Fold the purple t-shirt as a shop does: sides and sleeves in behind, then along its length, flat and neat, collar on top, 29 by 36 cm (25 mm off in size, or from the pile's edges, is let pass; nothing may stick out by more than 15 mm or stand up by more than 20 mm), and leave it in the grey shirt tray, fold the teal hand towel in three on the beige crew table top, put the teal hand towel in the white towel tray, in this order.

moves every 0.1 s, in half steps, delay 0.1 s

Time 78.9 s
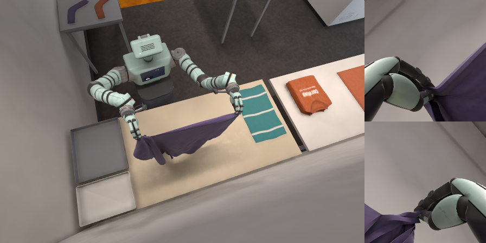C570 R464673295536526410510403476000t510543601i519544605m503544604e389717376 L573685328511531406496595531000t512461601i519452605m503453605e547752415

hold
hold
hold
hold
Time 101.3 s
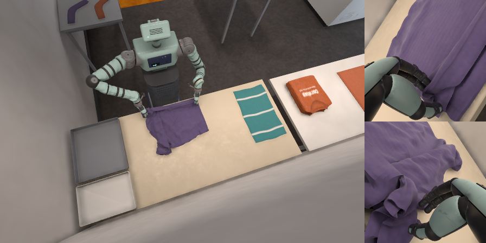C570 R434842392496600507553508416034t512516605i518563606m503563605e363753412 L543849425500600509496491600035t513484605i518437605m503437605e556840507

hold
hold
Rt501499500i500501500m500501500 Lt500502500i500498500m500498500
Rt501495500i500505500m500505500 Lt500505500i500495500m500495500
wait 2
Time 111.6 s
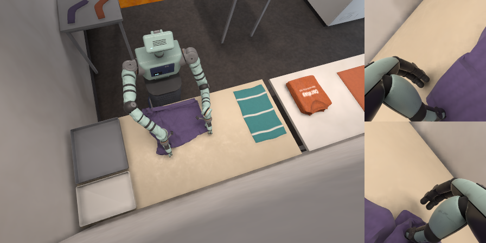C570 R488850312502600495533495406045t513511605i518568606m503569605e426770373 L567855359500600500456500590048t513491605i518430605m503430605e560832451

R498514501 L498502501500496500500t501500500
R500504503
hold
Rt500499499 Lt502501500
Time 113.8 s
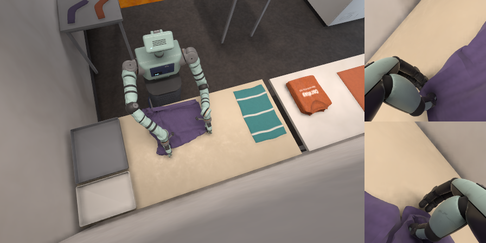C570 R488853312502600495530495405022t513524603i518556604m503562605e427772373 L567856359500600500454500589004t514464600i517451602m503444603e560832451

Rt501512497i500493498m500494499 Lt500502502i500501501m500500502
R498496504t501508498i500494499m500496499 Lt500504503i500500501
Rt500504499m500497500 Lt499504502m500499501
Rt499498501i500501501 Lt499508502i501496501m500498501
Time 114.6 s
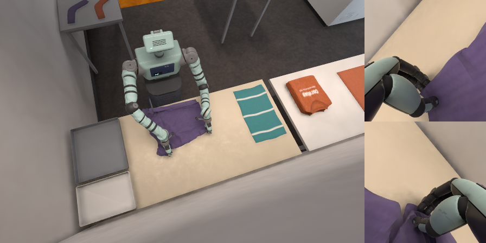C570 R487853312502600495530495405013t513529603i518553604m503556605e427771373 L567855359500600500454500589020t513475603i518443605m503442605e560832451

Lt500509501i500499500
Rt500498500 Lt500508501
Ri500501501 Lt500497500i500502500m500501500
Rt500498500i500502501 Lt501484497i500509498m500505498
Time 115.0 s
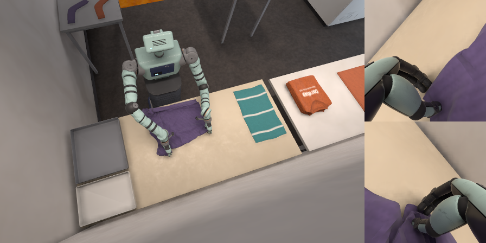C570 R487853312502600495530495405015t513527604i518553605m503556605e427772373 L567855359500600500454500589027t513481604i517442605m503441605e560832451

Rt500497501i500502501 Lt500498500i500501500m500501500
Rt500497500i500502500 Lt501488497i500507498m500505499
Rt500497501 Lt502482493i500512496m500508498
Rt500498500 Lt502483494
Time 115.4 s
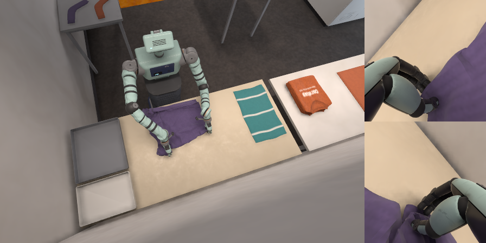C570 R488853312502600495530495405019t513524604i518556605m503556605e427772373 L567855359500600500454500589005t513467601i518451603m503447604e560832451

Rt500501500i500499500m500501500 Lt502483492i499512495m501508497
Rt501511497i500493498m500497499 Lt502486495i499510497m501505499
Rt502522493i499486496m500493498 Lt501491497i500508498m500502500
Rt503528488i499482493m500490497 Lt500495499i500506499
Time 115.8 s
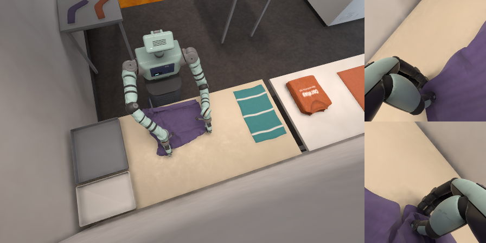C570 R488853312502600495530495405011t513529603i518552604m503554604e427771373 L567855359500600500454500589000t514465601i517451603m504452603e560832451

Rt503524487i499484492m501491496 Lt500492498i500508498m500503500
Rt504522487i500483492m501493497 Lt500494498i499507498m500502500
Rt504523487m500494498 Lt501485493i499513495m500506498
Ri503482492m500494498 Lt502480490i499517493m500508497
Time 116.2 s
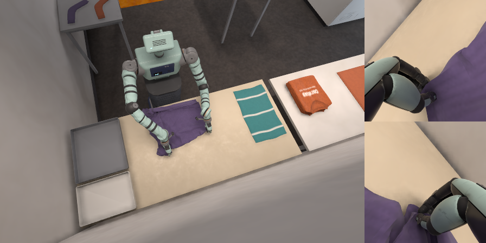C570 R488853312502600495530495405000t511536601i514549603m504548602e427771373 L567855359500600500454500589000t514465602i517452604m503453604e560832451

Rt505524487i503481492m500493498 Lt503475486i499520491m501509496
Rt505524486i502480491 Lt504474485i500521490m501509496
Rt504525486i500479491m501492497 Lt504473484i499521489
Rt504526485i499479490 Li498522489m500509495
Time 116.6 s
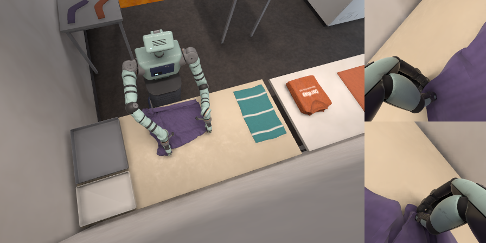C570 R488853312502600495530495405000t513536602i517548604m503546603e427771373 L567855359500600500454500589000t514465602i518452605m504455604e560832451

Ri499479490 Lt503472484
Rt504527484i499478489m500492496
Lm500510495
hold
Rm500492496
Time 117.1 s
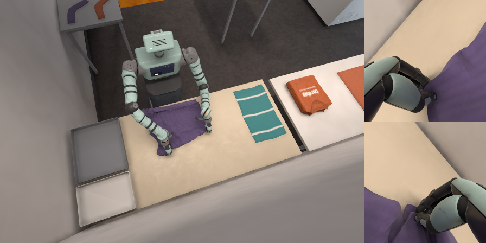C570 R488853312502600495530495405000t514536602i518548605m504546603e427772373 L567855359500600500454500589000t515465602i518452605m506455604e560832451

hold
hold
R481474503t504528484 L500478503500504500500
R466450506497498500500 L501456502500508500500
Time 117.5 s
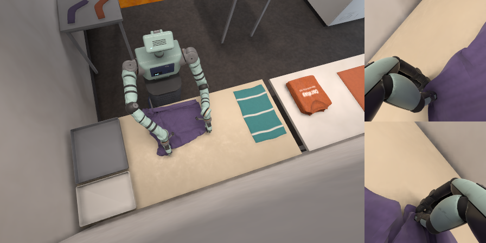C570 R486851312502600495530495405000t514536602i518548605m504546603e425769372 L568854359500600500455500589000t515465603i519452605m506455604e560832451

R458442507497496500500 L501446502500510500500
R458442507499494498500m500491496 L500446503500510500500
R461442507499494498500 L500446503500508500500
R461442507500496500500i498477488 L501446502500508500500
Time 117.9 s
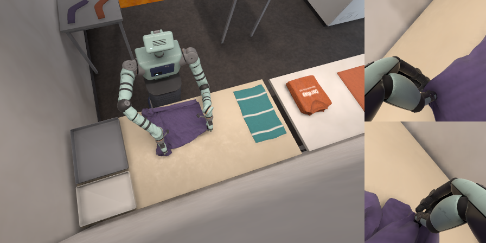C570 R477837313503600493534492406000t514536603i518548605m503545604e414759372 L568841359500600500462500593000t515465603i519452605m506455604e562829448

R460442505500496500500t504528483 L501448502500510500500
R460442505500496500500 L501448502500508500500
R460442505500496500500t503528483 L501446502500508500500
R463448506499496498500 L503450503500508500500
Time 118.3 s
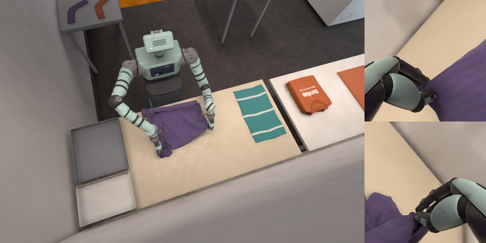C570 R469826313503600492536492407000t515537602i518548605m503543603e404750375 L568831359500600500468500595000t515465603i519452605m506455604e563826444

R478466505 L503468503500506500500
R493488504i498476488
hold
hold
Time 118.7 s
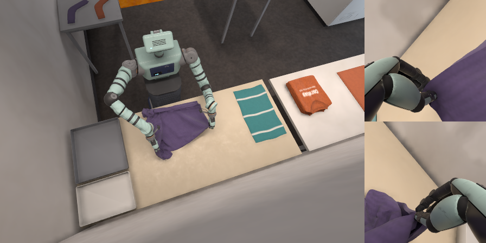C570 R466823313504600492537491408000t514537603i518548605m503543603e400748376 L569827359500600500471500596000t515465603i519452605m506455604e564824443

R500496503
Rt503529483m501493497 L497496503
hold
hold
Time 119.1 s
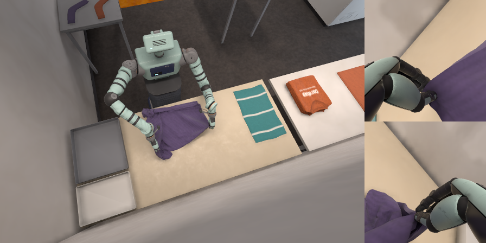C570 R466822313504600492537491408000t514537603i518548606m502543603e400747376 L568827359500600500471500596000t515465603i519452605m506455604e564824443

Ri498475487m502492496
hold
Rt503529482
hold
hold
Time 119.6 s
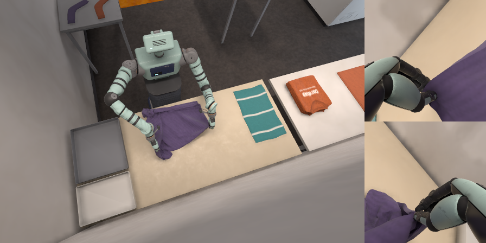C570 R466822313504600492537491408000t515537603i519548606m506543604e400747376 L569828359500600500471500596000t515465602i519452605m506455604e564824443

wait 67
R491462511494498500500 L501462507496500498500
R483428520489496496500 L500426513490502498500i498523488
R478418524488496495500 L499414517487504498500
R478418524489498493500 L500414516486504496500i498523488
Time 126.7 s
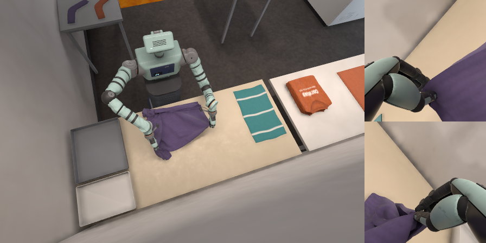C570 R463811316506599485539484409000t515537603i519548606m506543604e393741380 L569815361501600493472507596000t515464602i517452605m506455604e565822441

R481418521490498495500e467464529 L502416514487504498500
R483420520489496496500e468466530 L502418514489502496500
R484420521489496496500e466470531 L502418514489502496500
R483420523489498493500e466476531 L500418516487504498500
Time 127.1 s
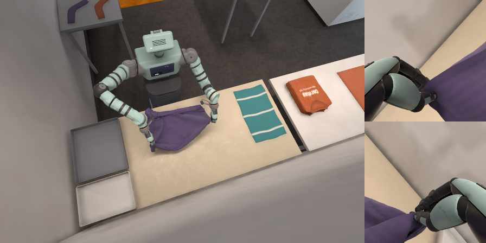C570 R460795320510597478540476412000t515537603i519548606m506543604e384734388 L569799363504599485474515595000t515464602i518452605m506455604e567816437

R483422523489498493500 L499418517487504498500
R483422523489496496500 L499418517487502498500
R485422523489496496500 L502418517487502498500
R488424523488496495500 L502418517487504498500
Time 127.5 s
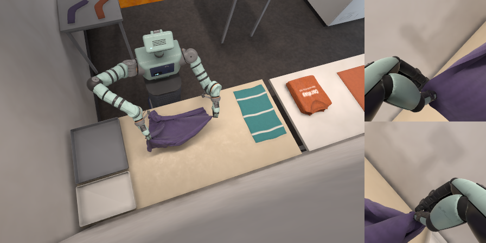C570 R456776324515594469541465416000t515537603i519548606m506543604e376730395 L569779366506596474477526594000t515464602i518452605m506455604e570808432

R488424523488496495500 L502420517488504495500
R488424523490498495500 L500422518488504495500e536448499
R490424525489498493500 L500422521486502499500e537448503
R491426526486498493500 L500420521483502499500e519456494
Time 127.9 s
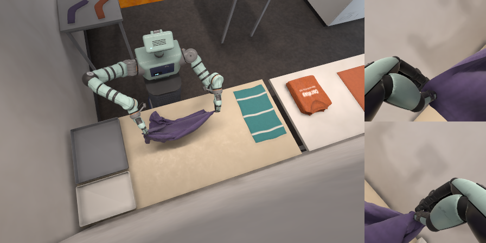C570 R454762328520590462541457419000t515537603i519548606m506543604e370728402 L569764369508594466480535592000t515464602i518452605m506455604e577796431

R490426525486498493500 L500420521482504497500e507462489
R490426525486496493500 L500422521482504497500e504462489
R490426525486496493500 L500422521482502497500t502472484e504462489
R490428525488498492500 L500424521482502497500e501460489
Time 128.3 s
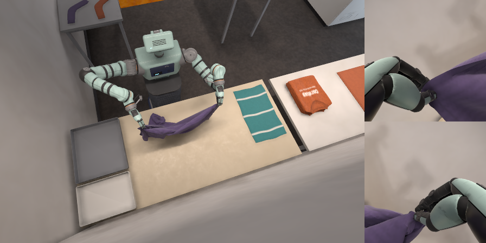C570 R451745333525585453540447426000t515537603i519548606m506543604e365727407 L570747372509588454483547587000t515464602i518452605m506455604e579787429

R491428523488498492500 L500424521483502499500e500460487
R491428523486498493500 L500424521483502499500e497460487
R490428525486498493500 L501424523482502497500i498524488e495460488
R490428525486498493500 L500424524482502497500e494460490
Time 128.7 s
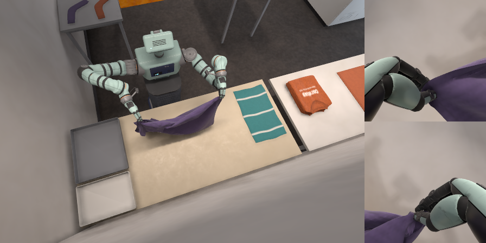C570 R449730338531578446538438432000t515537603i519548606m506543604e362727412 L570730376509581442486558580000t515464603i518451606m506455604e580777427

R490430525486498493500 L498424525482502497500e494462490
R490430525486498493500 L498424525482502497500t502472483m498511494e491460489
R491432523488498492500 L500426524482502497500e489460491
R491430523488498492500 L500426524482502497500e489462491
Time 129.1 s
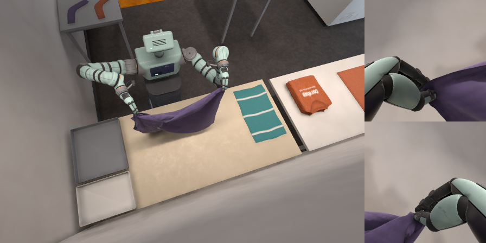C570 R447714342536571439535429439000t515537603i519547606m506543604e361727414 L569714380510573432488569572000t516464603i518452606m507455605e578767426

R491430526486498493500 L498428525482502497500e488462492
R490432525485498492500 L498428525482502497500i497524487e486460493
R491432523485496492500 L498426525482502497500e488462495
R491438523486498493500e503502495 L500434524482502497500e489464496
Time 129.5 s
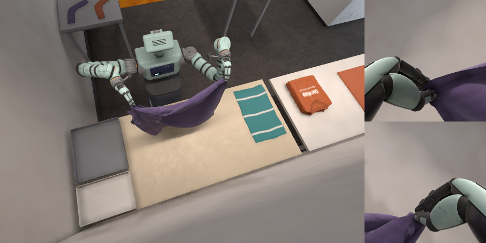C570 R445697347542561432532420448000t515537603i519547605m506543604e360726416 L569695386510561422492579561000t516464603i519452606m507455605e576757424

R495460515 L500458516e493480498
Ri498481489 Le496494498
L500498503497500500500
hold
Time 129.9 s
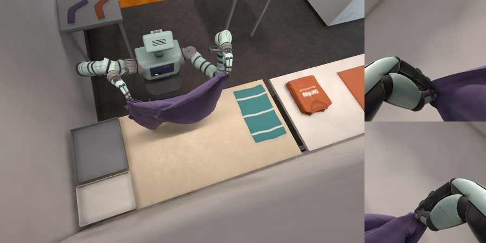C570 R444693349543558431530418451000t515539602i518543605m506543604e361726416 L569690387510558419492582557000t516464603i519452606m507455605e575754424

hold
R500496506
hold
R500496506 L500496506
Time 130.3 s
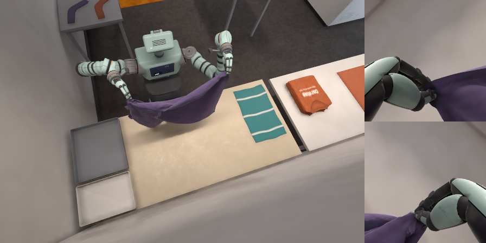C570 R444693349543558430530418451000t515539602i518544605m506543604e361726416 L569690387510557418493582557000t516464603i519452606m507455605e575754424

R502496506
L500498506
hold
hold
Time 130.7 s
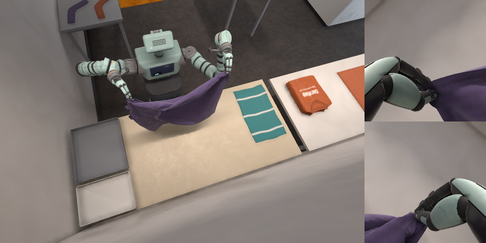C570 R445693349543558430530418451000t515539602i518544605m506543604e361726416 L569690387510557418493582557000t516464603i519452606m507455605e575754424

hold
hold
hold
hold
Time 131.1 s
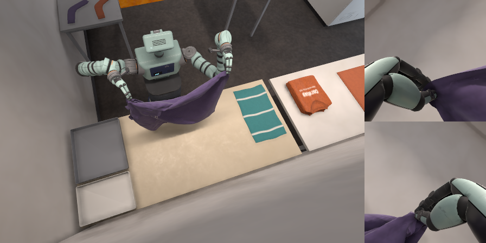C570 R445693349543558430530418451000t515539602i518544605m506543604e361726416 L569690387510557418493582557000t516464603i519452606m507455605e575754424

hold
hold
hold
hold
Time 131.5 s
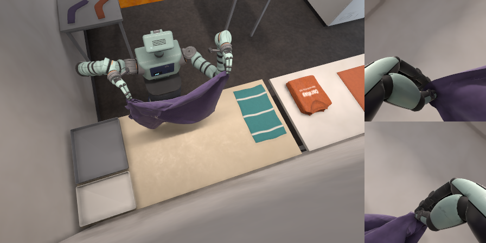C570 R445693349543558430530418451000t515539602i518544605m506543604e361726416 L569690387510557418493582557000t516464603i519452606m507455605e575754424

hold
hold
hold
hold
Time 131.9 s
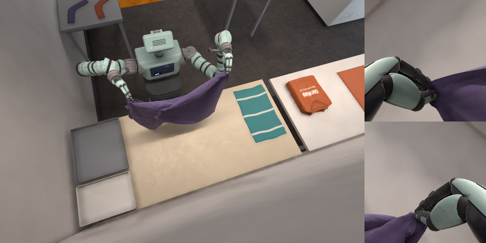C570 R445693349543558430530418451000t515539602i518544605m506543604e361726416 L569690387510557418493582557000t516464603i519452606m507455605e575754424

hold
hold
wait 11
R495496504503500500500 L504496507504500499500
R491496505505498503500 L509496511508500501500
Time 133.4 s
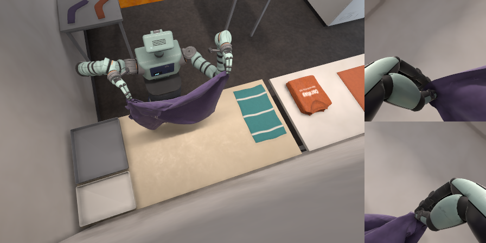C570 R444693349543558431530419450000t515539602i518544605m506543604e361726416 L569690388510558419493581558000t516464603i519452606m507455605e576754425

R492494507507500505500 L509496511508500501500
R492494507507500505500 L509494511508500501500
R494496505508500506500 L510494512508500501500
R494496505508500506500 L509496511508500501500
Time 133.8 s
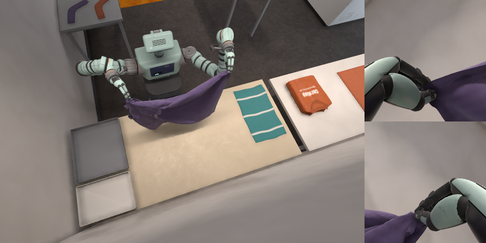C570 R443693350541564435534423446000t515539602i518544605m506543604e361725416 L571690389510564424492577563000t516464603i519452606m507455605e578750428

R492496507507500505500 L509496511508500501500
R491496505507500505500e505500493 L509496511508500503500e514488517
R491496505508500503500e506500492 L509496511507500502500e520488523
R494496505507500505500 L509496511508500501500e518492521
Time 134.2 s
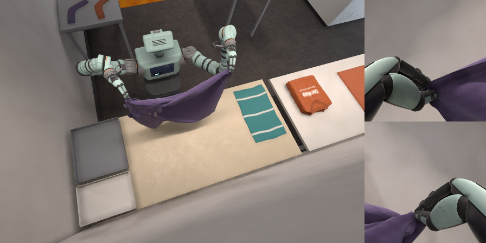C570 R441693350538570439537428441000t515539602i518544605m506543604e362724415 L574690391509570429491572569000t516464603i519452606m507455605e581747432

R497494505 Le512494514
hold
R500496503500500500500
hold
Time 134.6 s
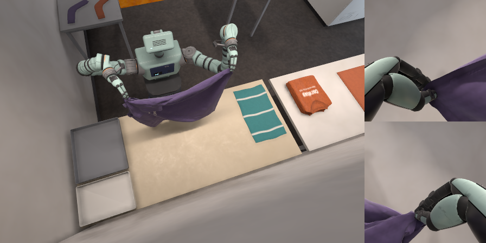C570 R441692351538571440538429440000t515539602i518544605m506543604e362724415 L574690392509571430491571570000t516464603i519452606m507455605e582746434

hold
hold
R497498503
R498498501
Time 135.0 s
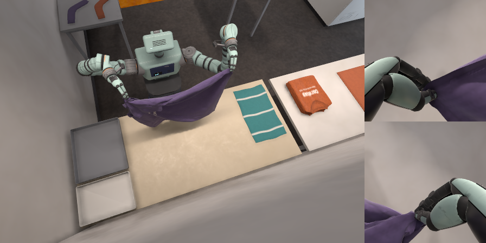C570 R440693350538571440538429440000t515539602i518544605m506543604e362724415 L574690392509571430491571570000t516464603i519452606m507455605e582746434

hold
hold
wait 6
R497496503 L504498505
R494496502 L508498506
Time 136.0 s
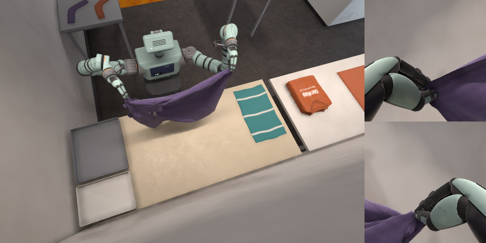C570 R440693350538571440538429440000t515539602i518544605m506543604e362724415 L575690392509571430491571570000t516464603i519452606m507455605e583746434

R493496501 L511496507
R494496502 L511496507
R494496502 L509498508
R494498502 L509498508
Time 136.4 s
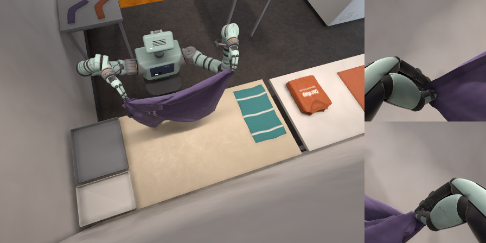C570 R439692350538571440538429440000t515539602i518544605m506543604e362725415 L577690393509571430491571570000t516464603i519452606m507455605e583747435

R493498501 L511496507
R493496501 L510496505
L505498506
hold
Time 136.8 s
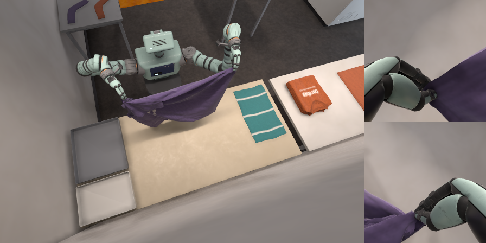C570 R438693350538571440538429440000t515539602i518544605m506543604e361725415 L579690393509571430491571570000t516464603i519452606m507455605e584747436

hold
L500496503
hold
hold
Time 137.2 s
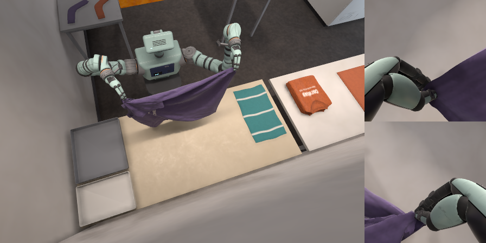C570 R438693350538571440538429440000t515539602i518544605m506543604e361725415 L579690393509571430491571570000t516464603i519452606m507455605e584747436

hold
hold
hold
hold
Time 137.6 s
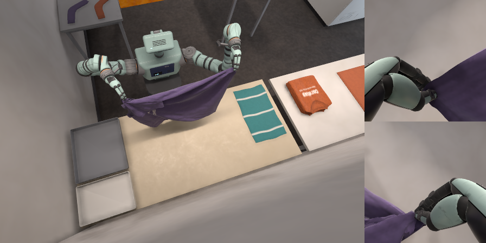C570 R438693350538571440538429440000t515539602i518544605m506543604e361725415 L579690393509571430491571570000t516464603i519452606m507455605e584747436

hold
hold
hold
hold
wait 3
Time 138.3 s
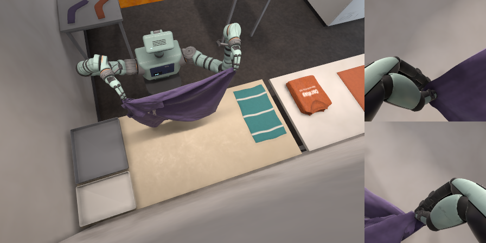C570 R438693350538571440538429440000t515539602i518544605m506543604e361725415 L579690393509571430491571570000t516464603i519452606m507455605e584747436

hold
hold
hold
B494501500
B483502500
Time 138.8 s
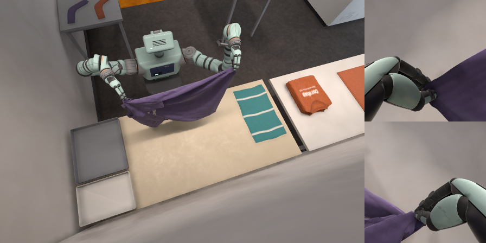C570 R438693349538571440538429440000t515539602i518544605m506543604e361725416 L579690393509571430491571570000t516464603i519452606m507455605e584747437

B471502501
B461503502
B452504501
B445505501
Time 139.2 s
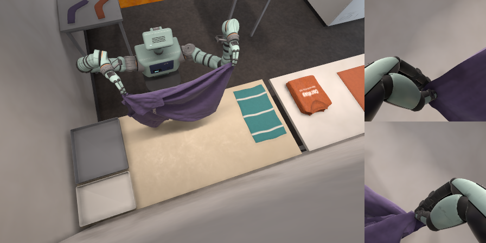C570 R435693364538571440538429440000t515539602i518544605m506543604e358725433 L576690407509571430491571570000t516464603i519452606m507455605e581746454

B440505502
B437505502
B438505502
B441505502
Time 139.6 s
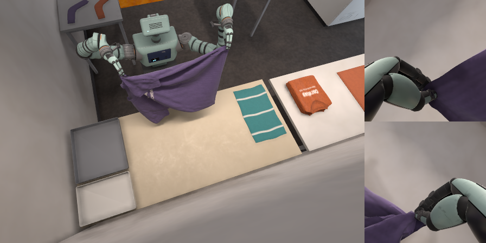C570 R430693390538571440538429441000t515539602i518544605m506543604e352725459 L571690435509571430491571570000t516464603i519452606m507455605e575747481

B445505501
B452505501
B462504501
B473502501
